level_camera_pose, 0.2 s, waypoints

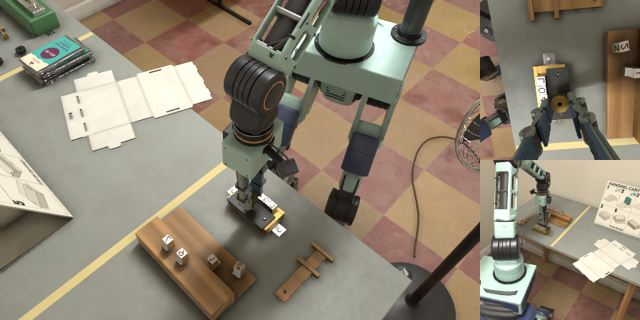R 20 673 435, 0 100 0, -57 0 -82, 26. Base. Camera 1557, 0 79 61, 100 0 0
R505668359500600500443500418026 B500500500

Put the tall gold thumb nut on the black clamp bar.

R505670359500600500443500418000
